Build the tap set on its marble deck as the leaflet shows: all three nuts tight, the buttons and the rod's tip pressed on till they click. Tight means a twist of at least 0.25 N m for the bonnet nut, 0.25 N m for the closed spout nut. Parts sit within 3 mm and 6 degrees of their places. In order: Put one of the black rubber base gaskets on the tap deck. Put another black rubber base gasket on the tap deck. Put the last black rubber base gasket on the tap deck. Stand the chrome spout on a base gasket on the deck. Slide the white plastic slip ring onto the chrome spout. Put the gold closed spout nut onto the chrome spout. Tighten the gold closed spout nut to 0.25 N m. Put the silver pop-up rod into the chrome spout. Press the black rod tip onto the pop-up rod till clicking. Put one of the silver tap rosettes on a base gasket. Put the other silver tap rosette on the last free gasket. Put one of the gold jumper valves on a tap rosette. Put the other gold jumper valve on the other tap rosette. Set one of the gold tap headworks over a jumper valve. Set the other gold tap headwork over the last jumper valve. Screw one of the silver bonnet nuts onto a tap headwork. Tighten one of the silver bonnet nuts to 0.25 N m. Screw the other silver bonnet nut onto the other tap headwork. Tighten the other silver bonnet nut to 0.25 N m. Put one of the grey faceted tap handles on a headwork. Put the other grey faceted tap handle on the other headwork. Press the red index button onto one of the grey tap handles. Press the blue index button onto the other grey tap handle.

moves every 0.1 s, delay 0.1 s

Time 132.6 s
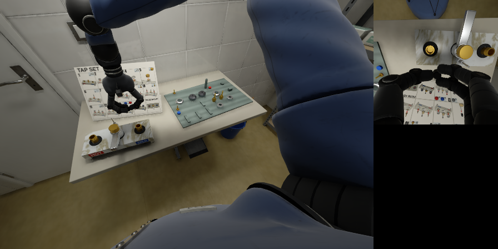C550 R430602361496600499405495469005t500484658i515512660m485511660e537487376

R464495484
R474496489
R487497494
hold
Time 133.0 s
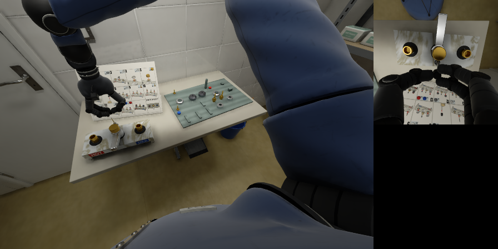C550 R415600355495600499406495467004t500484658i515512660m485511660e523487373

R500499499
hold
hold
hold
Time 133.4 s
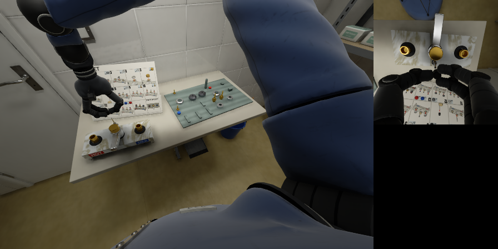C550 R414600354495600498406495467004t500484658i515512660m485511660e522487373

hold
R500500499
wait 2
R499499498
hold
R499500498t500506498i500494497m500495498
R499503499t500508497i500492496m500494497
